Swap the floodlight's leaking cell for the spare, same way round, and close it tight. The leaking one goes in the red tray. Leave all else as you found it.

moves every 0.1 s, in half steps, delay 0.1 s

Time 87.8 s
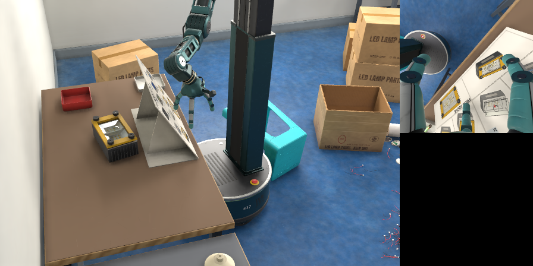C536 R490754629500600500410500456148t500416653i573542653m427542653e495685683

hold
R500494500
R500480500e500482500
R500464500e500464500
R500456500e500454500
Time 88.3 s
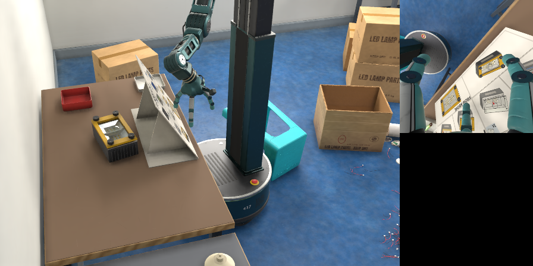C536 R490751629500600500410500456148t500416653i573542653m427542653e495684683

R500460500e500456500
R500472500e500466500
R500488500
hold
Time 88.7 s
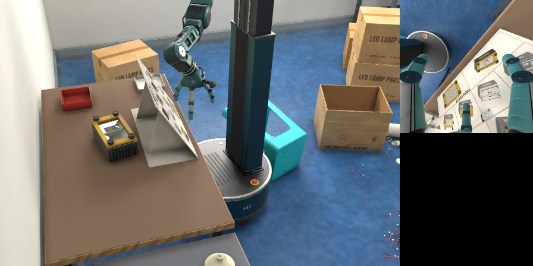C536 R490744629500600500410500456148t500416653i573542653m427542653e495675683

hold
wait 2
B500500501
B500500507
B500500517
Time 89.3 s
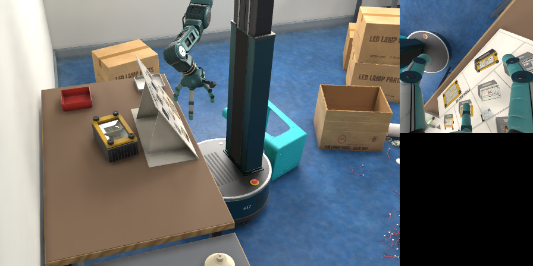C536 R490744629500600500410500456148t500416653i573542653m427542653e495675683

B500500528
R502500499 B500500537
B500500546
B500500555
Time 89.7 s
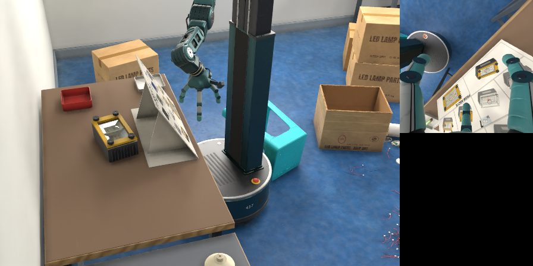C536 R499744627500600500413500450148t500416653i573542653m427542653e500675681

R503500501 B500500563
B500500569
B500500574
B500500578
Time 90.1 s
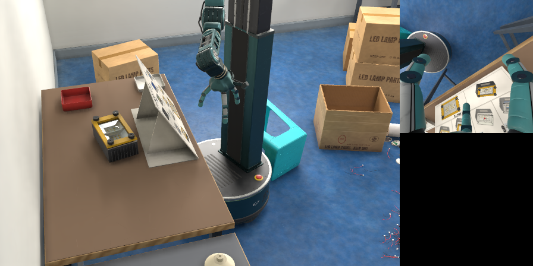C536 R521744623500600500423500436148t500416653i573542653m427542653e512675676

B500500581
B500500584
B500500585
B500500584
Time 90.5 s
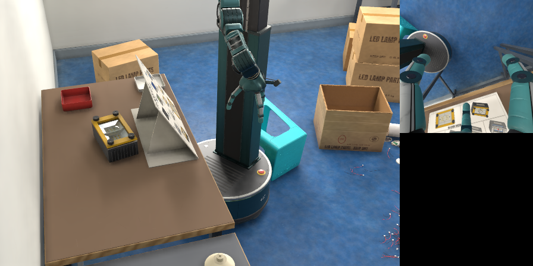C536 R550744624500600500440500420148t500416653i573542653m427542653e529675674

B500500581
R500498500 B500500578
B500500574
B500500569
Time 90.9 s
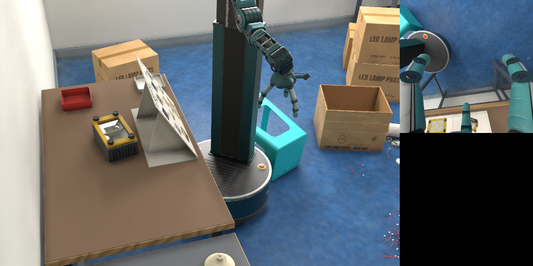C536 R579744631500600500461500408148t500416653i573542653m427542653e547675675

B500500562
B500500555
R498500500 B500500546
B500500537
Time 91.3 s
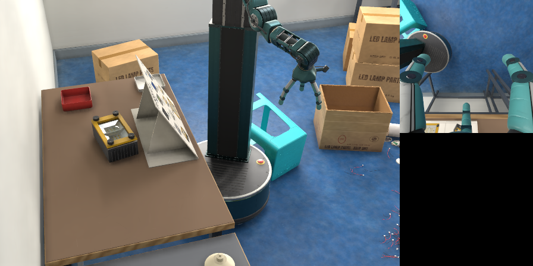C536 R599744642500600500479500402148t500416653i573542653m427542653e560675679

B500500527
R498500499 B500500517
R497500497 B501500508
B506500509
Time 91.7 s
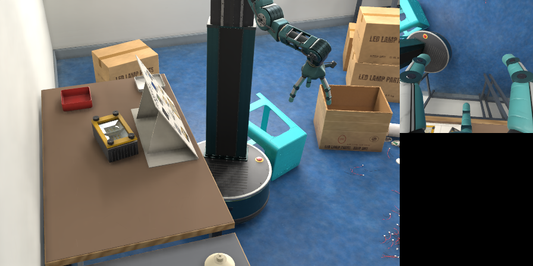C536 R608744648500600500487500401148t500416653i573542653m427542653e565675682

B517500519
R501500498 B530501535
R502502494 B542502550
R503504493 B551503561
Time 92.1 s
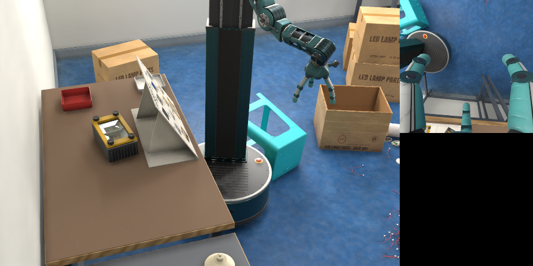C536 R612743647500600499493499400148t500416653i573542653m427542653e568675677

R502504495 B558503568
R503502499 B563504573
B564504576
B562504575
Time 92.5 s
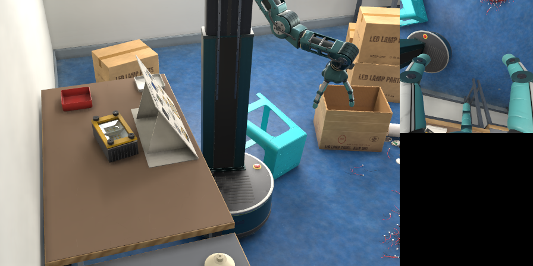C536 R630743640500600500512500401148t500416653i573542653m427542653e580675662

B558504569
B552503562
B543502549
B532502537
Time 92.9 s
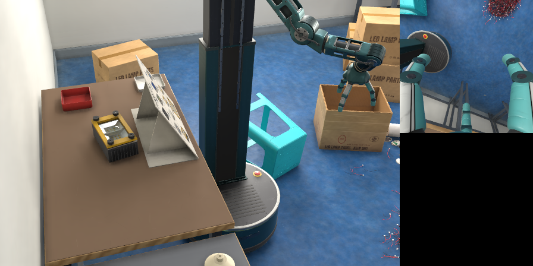C536 R649744638500600500532500405148t500416653i573542653m427542653e596675650

B519501523
R496498504 B507501506
B504501492
B507501482
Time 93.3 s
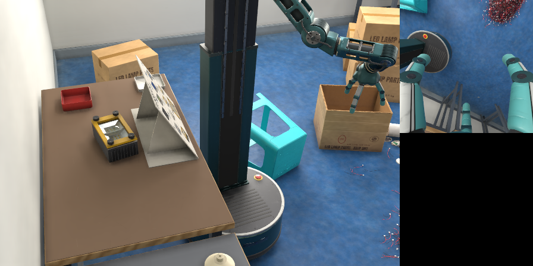C536 R657744637500600500539500408148t500416653i573542653m427542653e602675645

B513500471
R502502490 B518500459
B523500449
B527499440
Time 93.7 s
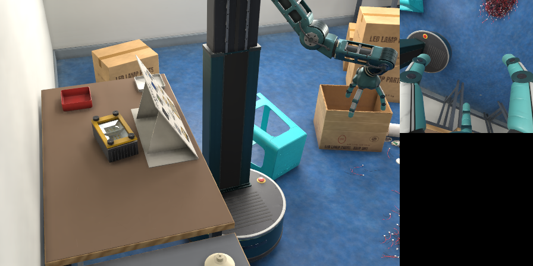C536 R654743626500600500532500405148t500416653i573542653m427542653e601675636

R499500499 B530499431
B532498424
B535498419
R498500496 B537497415
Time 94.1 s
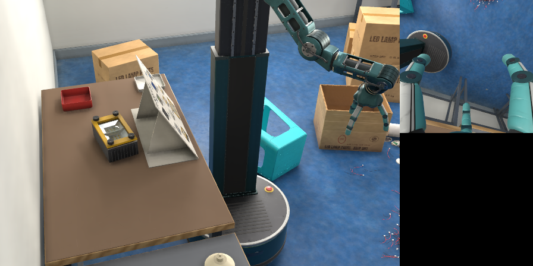C536 R645744594500600500515500401148t500416653i573542653m427542653e595675615

B538497414
B538497414
B537497417
B535497419
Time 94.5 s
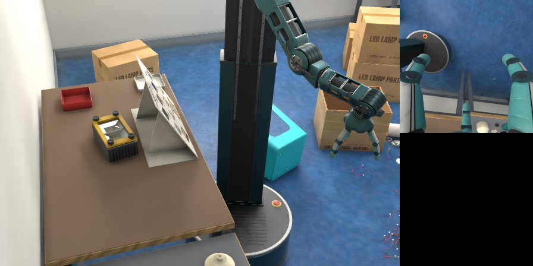C536 R625744556500600500491500400148t500416653i573542653m427542653e581675588

B533497423
B531497431
B528498440
R502498502 B524498449
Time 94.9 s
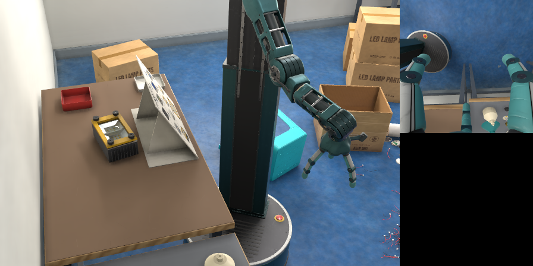C536 R598744527500600500469500405148t500416653i573542653m427542653e563675568

B519498459
B514499469
B509499482
R504500504 B504499492
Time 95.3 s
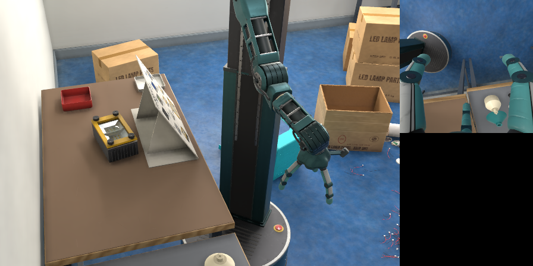C536 R580744513500600500457500410148t500416653i573542653m427542653e551675559

hold
hold
hold
hold
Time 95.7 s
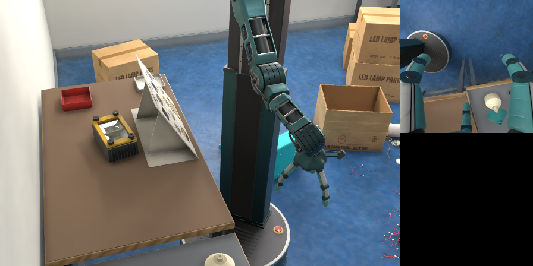C536 R579744512500600500456500410148t500416653i573542653m427542653e549675558

hold
R476506492508494502500
R456510484516490506500
R426514477512484504500
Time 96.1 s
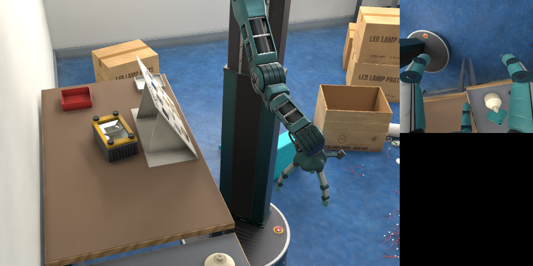C536 R577744512500600502457501410148t500416653i573542653m427542653e549674556

R398520471500476498500
R376524471492472494500
R370522473490470496500
R368518481492466498500
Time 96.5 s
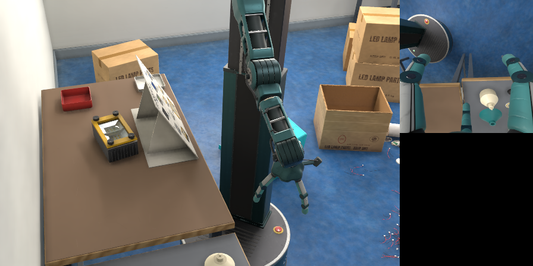C536 R558748506500600504472504404148t500416653i573542653m427542653e542666547

R370514487494460500500
R370510495498456500500
R368504503498454502500
R366500509498454502500
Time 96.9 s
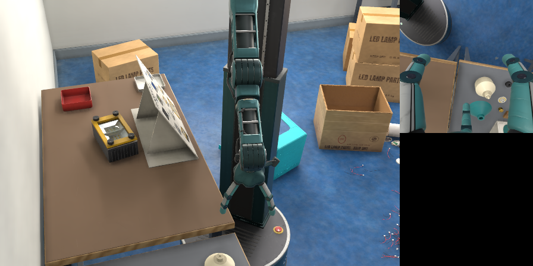C536 R530751503501600500499500400148t500416653i573542653m427542653e530665545

R366502515500452502500
R366498519500452502500
R368498527500454504500
R372496539498456504500
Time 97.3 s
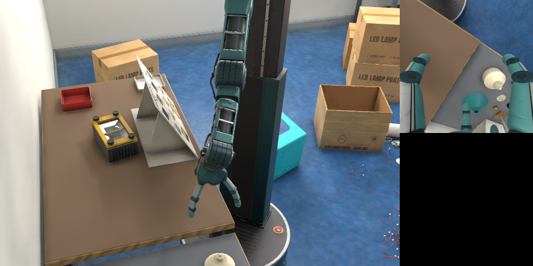C536 R502751506502600500533500406148t500416653i573542653m427542653e518669550

R376494547498458502500
R380494555500460502500
R381492559498460502500
R381492563498462502500
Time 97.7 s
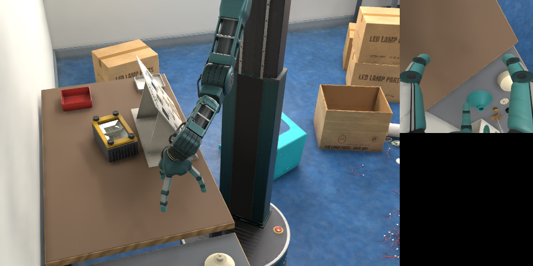C536 R476750516501600500560500420148t500416653i573542653m427542653e510678561

R383492565500462502500
R387492567500468504500
R391494573498474504500
R399496585498486502500
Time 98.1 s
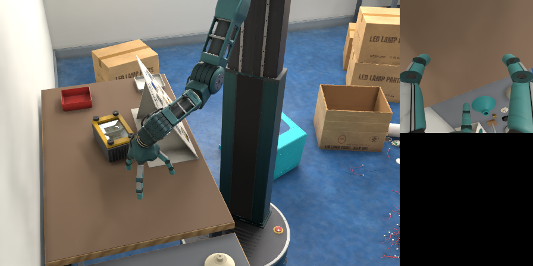C536 R451749530501600501579500438148t500416653i573542653m427542653e502682572

R409498595
R417498603500506502500
R425498609500514502500
R431500611500518502500
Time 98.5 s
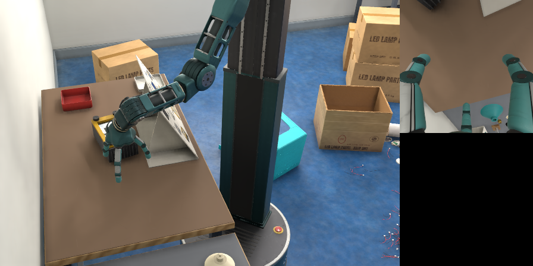C536 R432748549501600500582499442148t500416653i573542653m427542653e495684582

R437502611500520502500
R445504610500520502500
R455504610500520502500
R467508606502520500500
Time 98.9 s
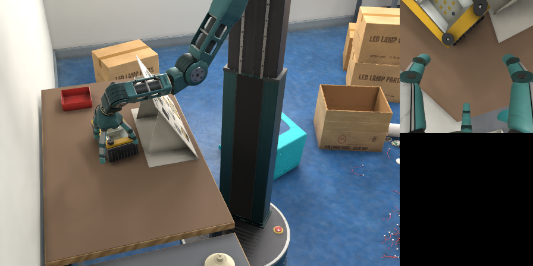C536 R418749573500600499573499432148t500416653i573542653m427542653e489684591

R475508604502520500500
R481508602502520502500
R485510600500520502500
R487510600500522500500
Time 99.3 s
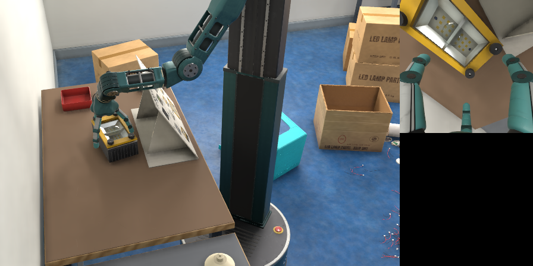C536 R412750595500600500562500422148t500416653i573542653m427542653e486685600

R485510598500520500500
R487508586502518500500
R491508570502514500500
R492504542502508500500
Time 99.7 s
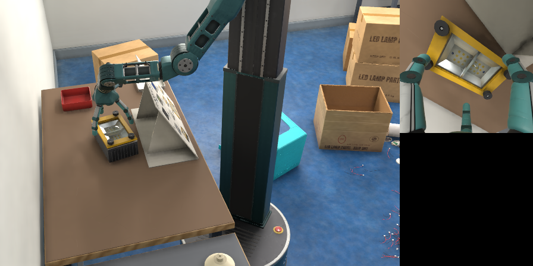C536 R410752615501600499550499414148t500416653i573542653m427542653e483684607

R498500516
hold
R502500498
hold
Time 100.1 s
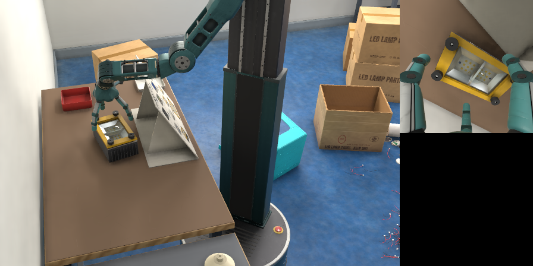C536 R409753621501600500547500412148t500416653i573542653m427542653e482683609

hold
Rt500489495
Rt500488494
R500500500
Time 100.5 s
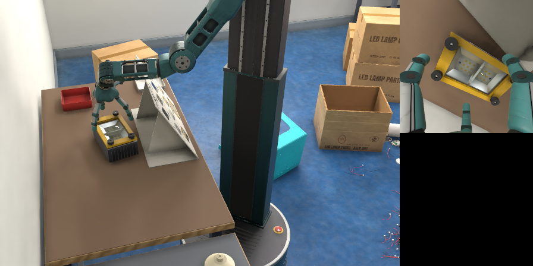C536 R409753620501600500547500412148t500413651i573542653m427542653e482683609

hold
hold
hold
hold
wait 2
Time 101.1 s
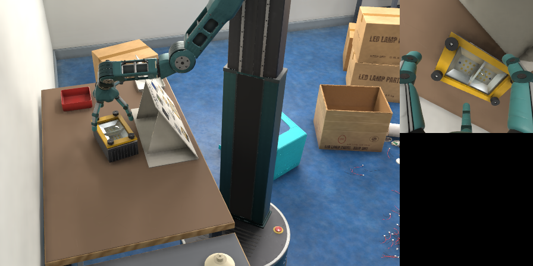C536 R409753621501600500547500412148t500404646i573542653m427542653e482683609

hold
hold
hold
R500500498
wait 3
R502518502500502502500
R504534502
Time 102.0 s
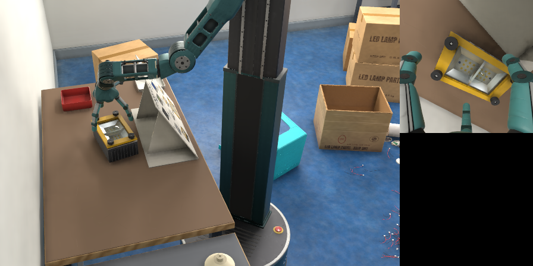C536 R409753620500600500547500412148t500404646i573542653m427542653e481683609

R506538502
R502532502
R500530500
R498530500
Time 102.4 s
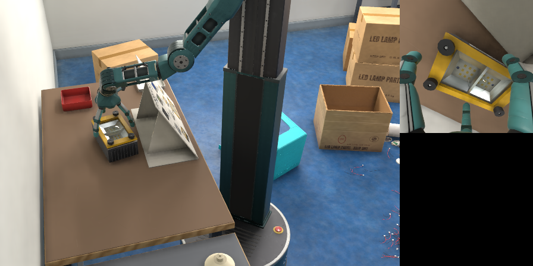C536 R409761621500600500546500411148t500404646i573542653m427542653e480682609

R498530500
R500528500
R500516500
hold
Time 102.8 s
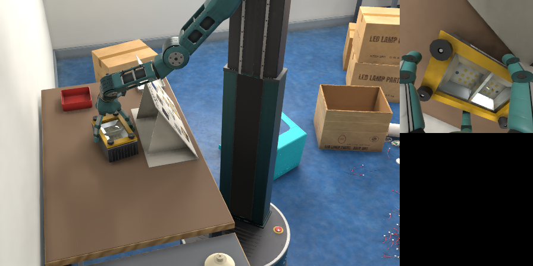C536 R409767621500600500546500411148t500404646i573542653m427542653e476679609

hold
hold
Ri496498500m504498500
Ri487492503m513492503
Ri476486506m524486506
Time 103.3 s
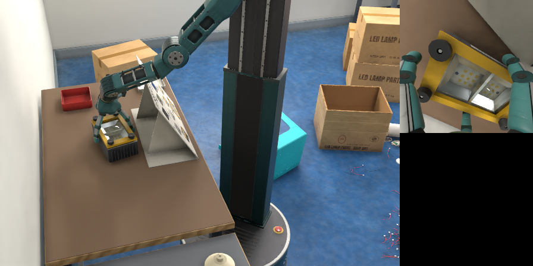C536 R409767621500600500546500411148t500404646i572541653m428541653e476678609

R500500500i476486504m524486504
Ri476486504m524486503
Rm524486503
hold
hold
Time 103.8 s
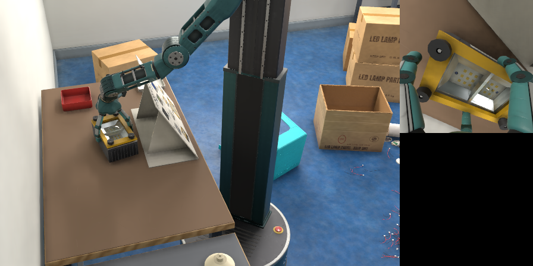C536 R409767620500600500547500411147t500404647i565538654m436537654e476678609

hold
Rt500518506i504502498m495503498
Rt500524506
Rt500521504
Rt500507501i498499500m501500500
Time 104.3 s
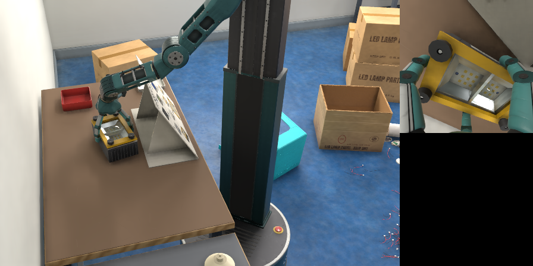C536 R409767621500600500546500411142t500420651i569540652m432539653e476678609

Rt500516504i477487504m522487504
Rt500532504i456475501m544475501
Rt500546501i443467493m557467493
Rt500546500m555468493
